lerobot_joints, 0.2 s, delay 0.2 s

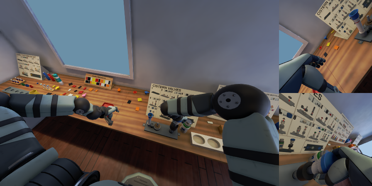R joints 122 -7 36 100 62 -6 58, 510 -130 183, 0 0 -100, 61 -80 0, 37, tips 13 14 104, 18 63 105, 3 63 105, -10 64 102. L joints 148 64 14 135 35 27 -45, 416 288 192, 0 -1 -100, -100 9 0, 81, tips 13 10 103, 18 -89 104, 3 -89 105, -11 -90 102. Torso joints 833. Base. Head 16 44. Camera 134 25 751, 69 20 -70, 28 -96 0
{"right_j1.pos": 122.4, "right_j2.pos": -7.2, "right_j3.pos": 35.9, "right_j4.pos": 99.7, "right_j5.pos": 62.3, "right_j6.pos": -5.7, "right_j7.pos": 57.9, "right_grip.pos": 45, "right_thumb_x.pos": 12.7, "right_thumb_y.pos": 14.0, "right_thumb_z.pos": 104.3, "right_index_x.pos": 18.0, "right_index_y.pos": 63.0, "right_index_z.pos": 105.2, "right_middle_x.pos": 2.9, "right_middle_y.pos": 63.2, "right_middle_z.pos": 105.0, "right_ring_x.pos": -10.5, "right_ring_y.pos": 64.1, "right_ring_z.pos": 101.8, "left_j1.pos": 147.6, "left_j2.pos": 64.0, "left_j3.pos": 13.9, "left_j4.pos": 135.3, "left_j5.pos": 34.7, "left_j6.pos": 26.7, "left_j7.pos": -44.8, "left_grip.pos": 100, "left_thumb_x.pos": 12.6, "left_thumb_y.pos": 10.3, "left_thumb_z.pos": 103.3, "left_index_x.pos": 17.8, "left_index_y.pos": -89.0, "left_index_z.pos": 104.3, "left_middle_x.pos": 3.4, "left_middle_y.pos": -89.5, "left_middle_z.pos": 105.3, "left_ring_x.pos": -10.6, "left_ring_y.pos": -90.1, "left_ring_z.pos": 102.1, "t1.pos": 833.5, "forward.pos": 0.0, "left.pos": 0.0, "turn_left.pos": 0.0, "pan.pos": 16.0, "tilt.pos": 43.9}

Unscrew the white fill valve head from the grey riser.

{"right_j1.pos": 122.3, "right_j2.pos": -7.2, "right_j3.pos": 35.7, "right_j4.pos": 99.6, "right_j5.pos": 62.2, "right_j6.pos": -5.7, "right_j7.pos": 57.6, "right_grip.pos": 17, "right_thumb_x.pos": 16.8, "right_thumb_y.pos": 52.4, "right_thumb_z.pos": 89.3, "right_index_x.pos": 17.1, "right_index_y.pos": 41.5, "right_index_z.pos": 98.8, "right_middle_x.pos": 3.4, "right_middle_y.pos": 52.8, "right_middle_z.pos": 101.4, "right_ring_x.pos": -10.5, "right_ring_y.pos": 59.2, "right_ring_z.pos": 101.8, "left_j1.pos": 147.5, "left_j2.pos": 64.0, "left_j3.pos": 14.0, "left_j4.pos": 135.2, "left_j5.pos": 34.7, "left_j6.pos": 26.6, "left_j7.pos": -44.8, "left_grip.pos": 100, "left_thumb_x.pos": 12.6, "left_thumb_y.pos": 10.3, "left_thumb_z.pos": 103.3, "left_index_x.pos": 17.8, "left_index_y.pos": -89.0, "left_index_z.pos": 104.3, "left_middle_x.pos": 3.4, "left_middle_y.pos": -89.5, "left_middle_z.pos": 105.3, "left_ring_x.pos": -10.6, "left_ring_y.pos": -90.1, "left_ring_z.pos": 102.1, "t1.pos": 833.5, "forward.pos": 0.1, "left.pos": 0.2, "turn_left.pos": 0.0, "pan.pos": 16.0, "tilt.pos": 43.9}
